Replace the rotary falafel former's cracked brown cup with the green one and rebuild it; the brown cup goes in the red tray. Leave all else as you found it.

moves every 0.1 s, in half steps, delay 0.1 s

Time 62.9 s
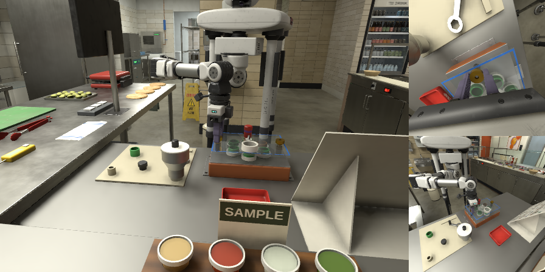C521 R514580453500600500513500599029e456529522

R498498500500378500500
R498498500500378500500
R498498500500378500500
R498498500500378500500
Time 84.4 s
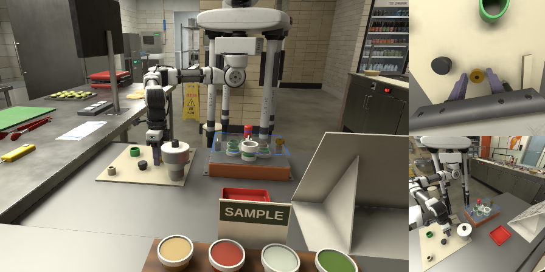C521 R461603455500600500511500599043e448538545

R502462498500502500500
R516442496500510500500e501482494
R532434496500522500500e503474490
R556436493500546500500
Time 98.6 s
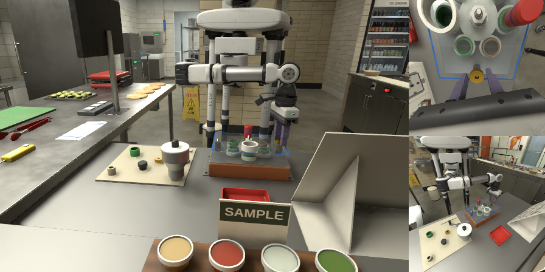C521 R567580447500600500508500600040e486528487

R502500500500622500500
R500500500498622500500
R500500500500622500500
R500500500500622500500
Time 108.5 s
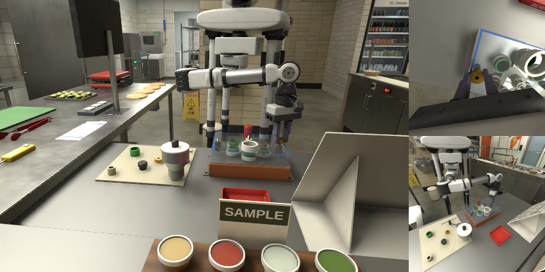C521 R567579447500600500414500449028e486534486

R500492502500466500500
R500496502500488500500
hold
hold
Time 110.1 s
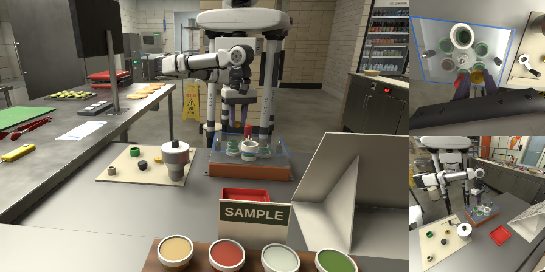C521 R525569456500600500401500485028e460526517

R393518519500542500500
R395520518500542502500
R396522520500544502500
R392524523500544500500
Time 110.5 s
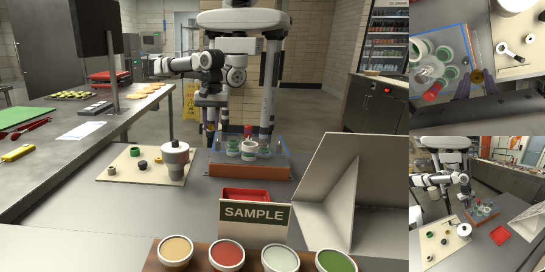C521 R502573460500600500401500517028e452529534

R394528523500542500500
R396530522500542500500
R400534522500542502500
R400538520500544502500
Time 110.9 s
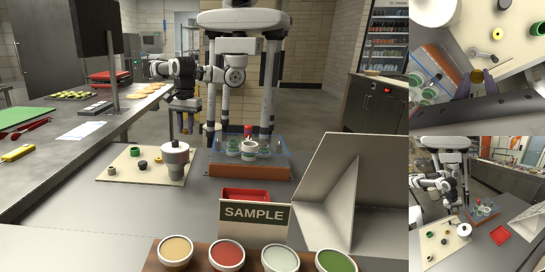C521 R480580465500600500412500547028e448533549

R404544519500544502500
R406548519500542500500
R412558519500538500500e497534539
R421564515500532502500
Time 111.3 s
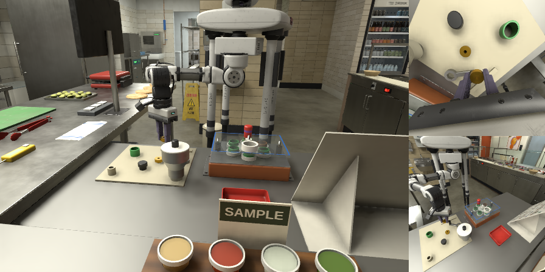C521 R460590469501600501430500571028e447538558

R449560510500520502500
R472548505500510500500
R490528501
hold
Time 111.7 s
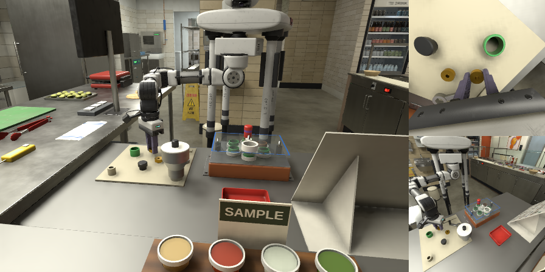C521 R452601470501600501438500578028e447543560

hold
hold
hold
R500504502
R500508502
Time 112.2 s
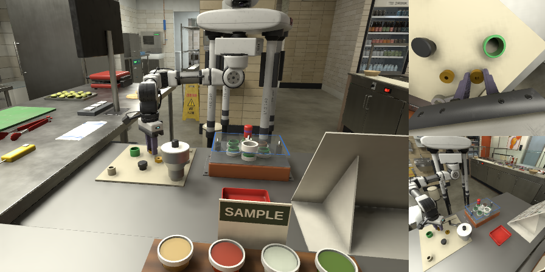C521 R452601470500600501438500578028e447543560

R502508502
R502508500498500502515
hold
R502502500500500500500
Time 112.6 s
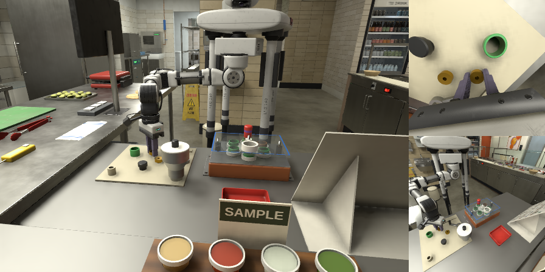C521 R452603470499600500438500578029e447544561

hold
hold
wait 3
R500482500
R504464500
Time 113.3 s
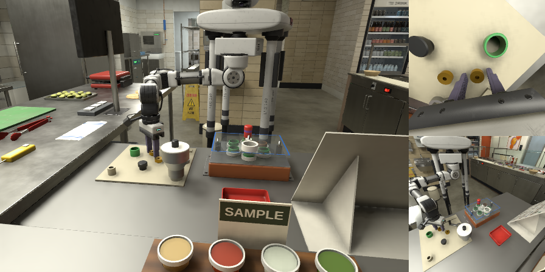C521 R453602470500600500438500578043e447543560

R523450491500504500500
R550446480500510500500
R573448469500518500500e501480458
R588450463500524500521
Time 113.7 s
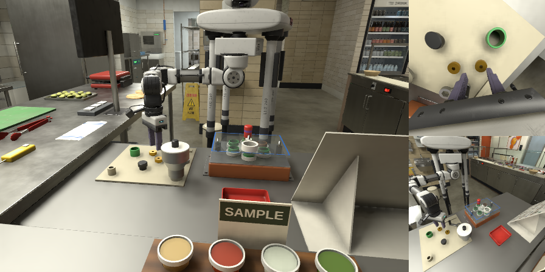C521 R460592467500600500442500581043e447538556

R596456462500528500500
R600460462500528500500
R600460460500528498500
R602460460500528498500
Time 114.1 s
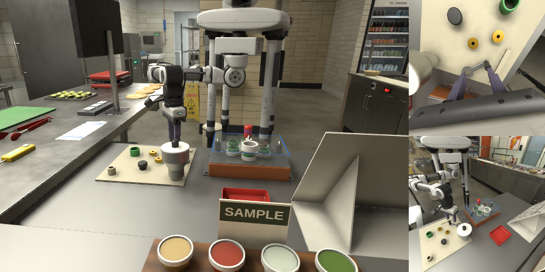C521 R480582459499600500459500591062e449533542

R600464458500528500500
R600470458500528500500
R600472458500530498500
R600474460500530498500
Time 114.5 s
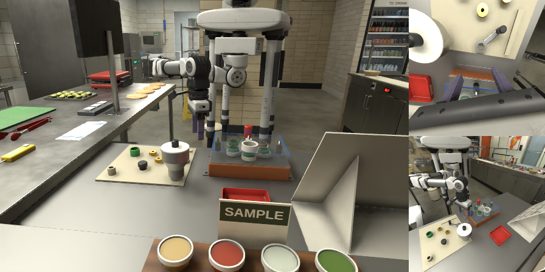C521 R502575451500600500479500598064e455527525

R604476461500528500500
R604480459500528500500
R606486457500526500500e555490419
R600492458498524500500e558494425
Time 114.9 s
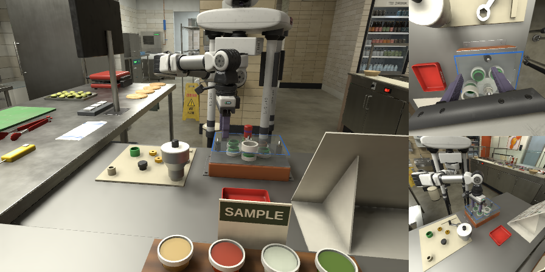C521 R524570442500600501500499600064e466522507

R581508466498518500500e547500442
R554522478500510498500e532508462
R525524489e514508482
R507516495e504504496
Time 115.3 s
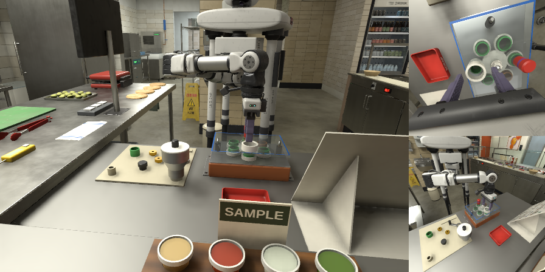C521 R539573436500600501511499599064e474523498

R500508498498500500500e500502500
R500502500e500502500
hold
hold
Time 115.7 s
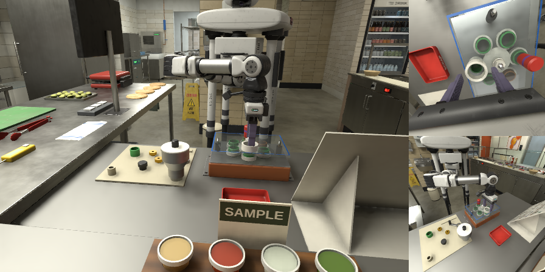C521 R539574436500600500511500599064e474523498

hold
R498516498
R498528498
R498530498
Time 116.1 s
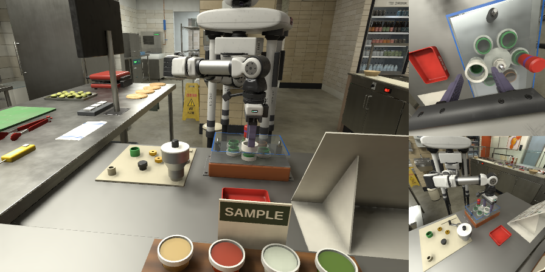C521 R539577436500600500511500599064e474524498

R500524500
R500514500
hold
hold
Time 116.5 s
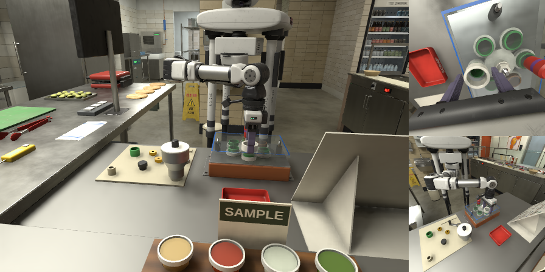C521 R539580436500600500511500599064e473526498

R500500500500500500479
hold
hold
hold
hold
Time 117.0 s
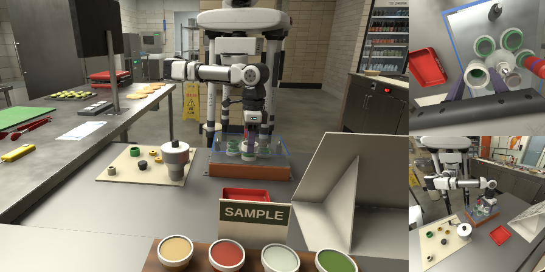C521 R539580436500600500511500599053e473526498

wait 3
R500494500
R500488500
R500476500
R500464500
R500450500
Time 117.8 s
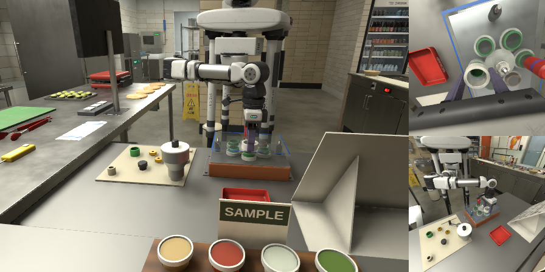C521 R539577436500600499511501599053e474524498

R504446500
R532450498
R564456496
R590466495
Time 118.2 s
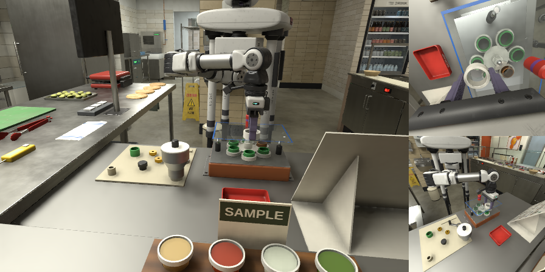C521 R543567435500600499511501599053e478519495

R604474496
R611482499
R611488499
R609496499
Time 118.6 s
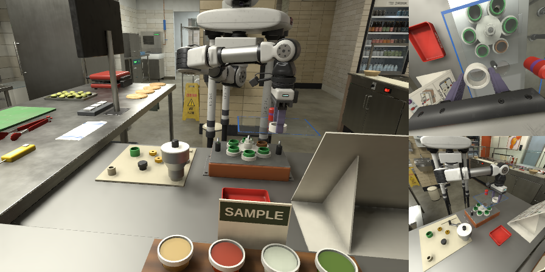C521 R565563434500600499512501599053e494515485

R608506497
R606518495
R604530494
R600546492
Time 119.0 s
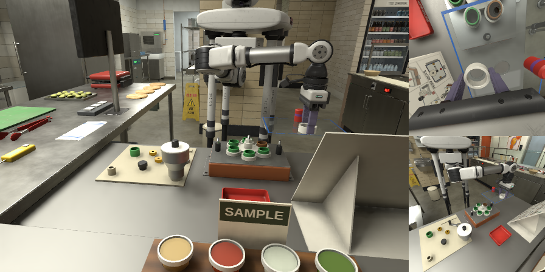C521 R588566434500600499512501599053e512516477

R592560493
R574576495
R556588497
R536594498
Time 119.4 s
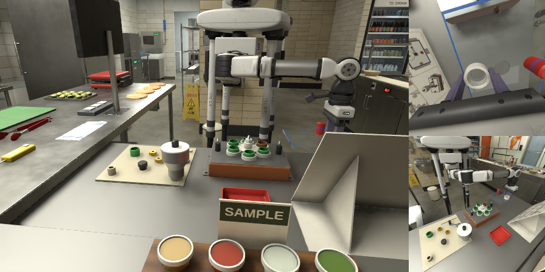C521 R606580433500600499512501599053e526524472

R518592498
R506574499
R502548502
R502522502
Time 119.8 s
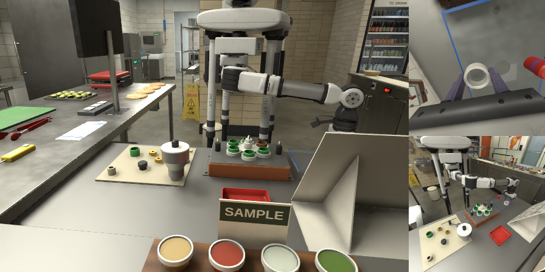C521 R610598432500600499511501599053e529532471

hold
hold
R498496500504500500500
hold
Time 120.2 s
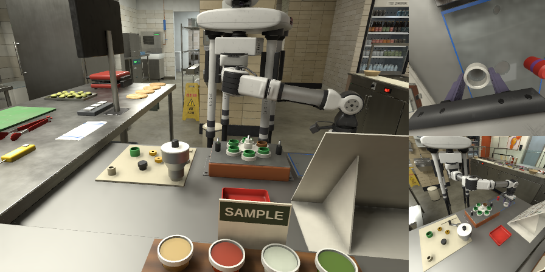C521 R610600432500600499511501599053e529533471

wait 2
R500496502
hold
R500496504
hold
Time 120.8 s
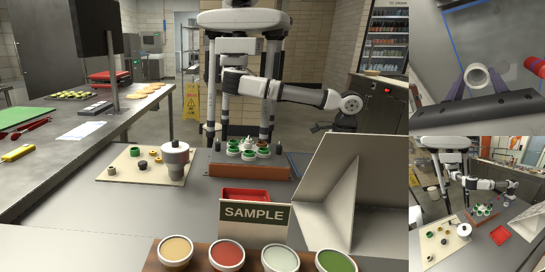C521 R610600432500600500511500599053e529533471

hold
R500496500
hold
R500500502
R502506504
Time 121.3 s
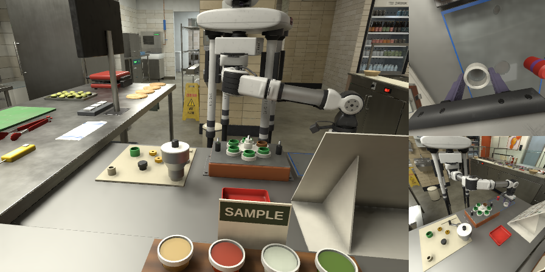C521 R610600432500600500511500599053e529533471

R503510506
R502508504
R500508502500500498514
R500504502500500498511
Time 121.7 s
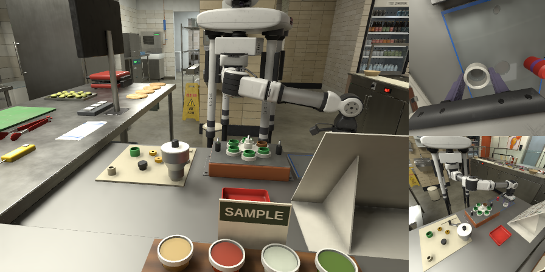C521 R611602433500600499511501599053e529534471

R500502502502500500500
hold
hold
hold
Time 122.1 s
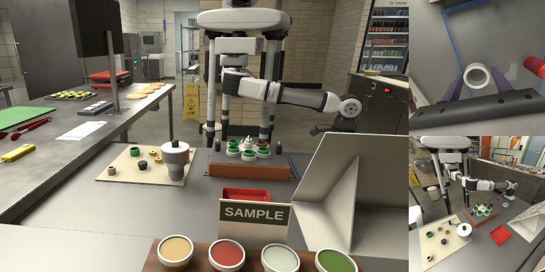C521 R611603433500600500511500599064e529534471

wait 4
R500502498
hold
hold
hold
R500478500
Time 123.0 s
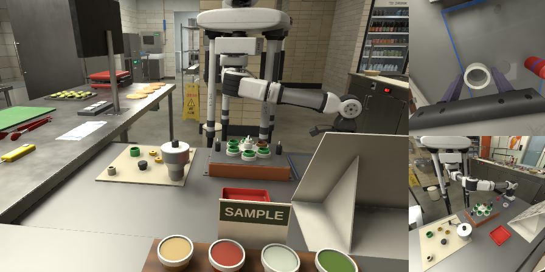C521 R611603433500600500511500599064e529535471

R496454502
R477438509500494500500e472472505
R456436517500488500500e449472510
R437438528500482500500e429468516
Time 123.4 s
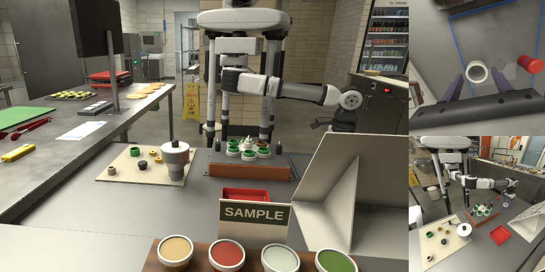C521 R608593434500600500509500600064e523529472

R423444533500478500485e420470522
R414452536500476502500e413476528
R408458539502474502500
R408464541502474500500
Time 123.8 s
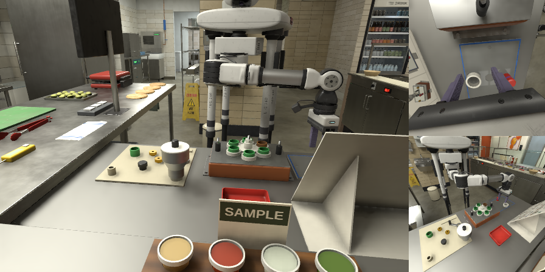C521 R591582441500600499492501600055e505524478

R408466541502476500500
R408470539500476502500
R406476537502474502500
R404490538502474502500
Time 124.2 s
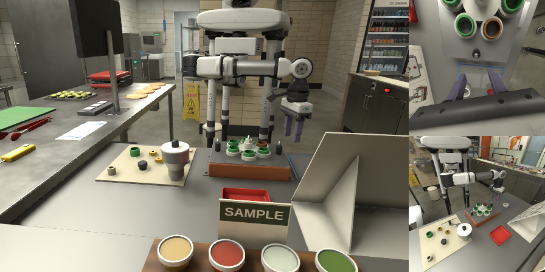C521 R572575449500600499474501597049e487521488

R407504535502478500500
R433524528502484500500
R462536517500490500500
R485534506
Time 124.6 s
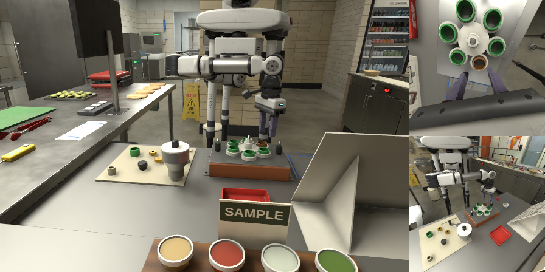C521 R555577456500600500461500592049e474524498

R494522501
R498510500
R500504500
hold
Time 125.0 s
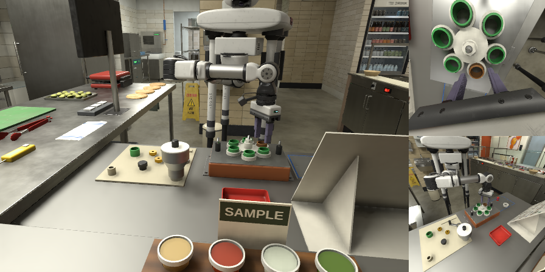C521 R554581456500600500460500592049e473526498

hold
R502510500
R502520500
R500522500
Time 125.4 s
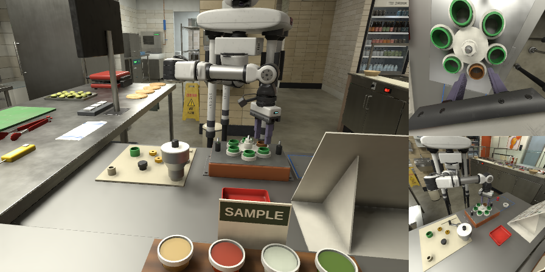C521 R554583456500600500460500592049e473527498

R500516500
hold
R500502500
R498500500500500500477
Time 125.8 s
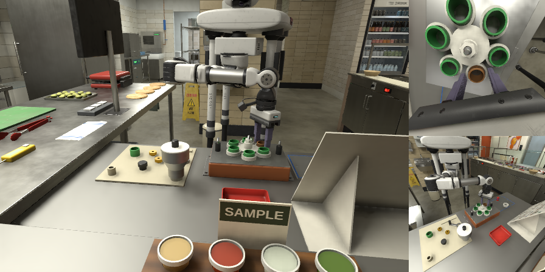C521 R554585456500600500460500592049e473528498

hold
hold
hold
hold
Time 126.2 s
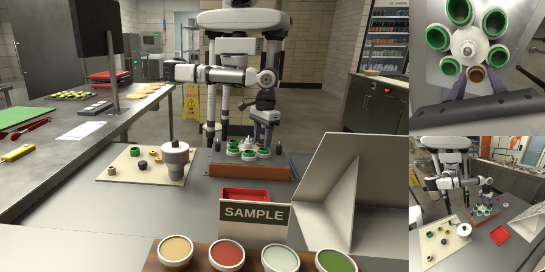C521 R554585456500600500460500592037e473528498

hold
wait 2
R502494500
R502486500
R500474500
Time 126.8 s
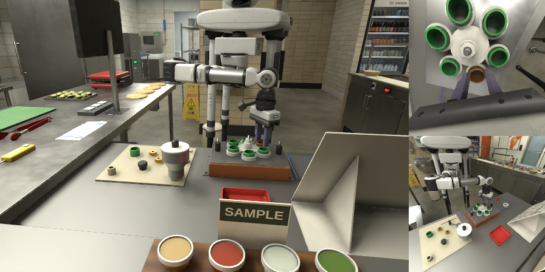C521 R554585456500600500460500592036e473527498

R500462498
R494446487500492500500
R488438469502484502500
R477452438502472502500
